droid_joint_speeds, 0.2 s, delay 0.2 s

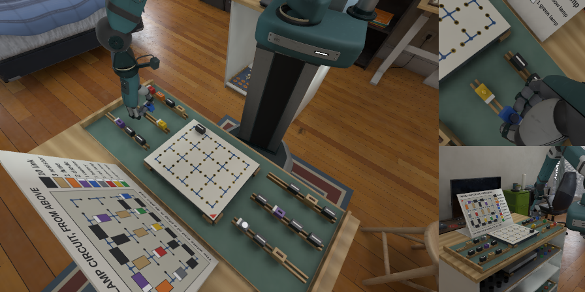R joints 43 52 94 34 -34, 413 -334 94, -59 9 -80, 79 -13 -60, 10, tips 17 49 121, 23 73 100, 5 75 105. Torso joints 716. Base. Camera 785 68 599, -53 -20 -83, -43 90 5

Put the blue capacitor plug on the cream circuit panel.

[-0.10, -0.10, 0.15, -0.05, -0.38, 1.00, 0.000, 0.000, 0.000, 0.000, 0.000, 0.000, 0.000, 0.000, 0.000, 0.000, 0.000, 0.000, 0.00]
